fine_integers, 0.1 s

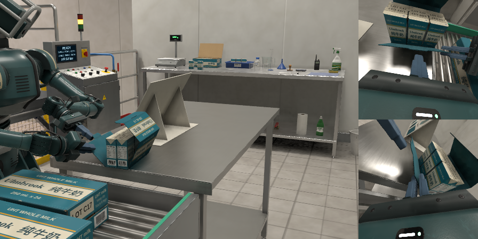R 452 -211 62, 45 84 -31, 70 -11 71, 7. L 415 -110 77, 83 -25 -50, -29 -96 0, 0. Base. Camera 945 -1456 471, -13 96 -23, 99 14 0
45221,-21062,6168,-13946,-19944,-17545,708,41477,-11001,7700,25702,-3823,14874,0,0,0,0

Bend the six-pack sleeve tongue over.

45113,-21071,6168,-14054,-19913,-17581,408,41461,-10992,7697,25702,-3826,14873,82,-1,3,1
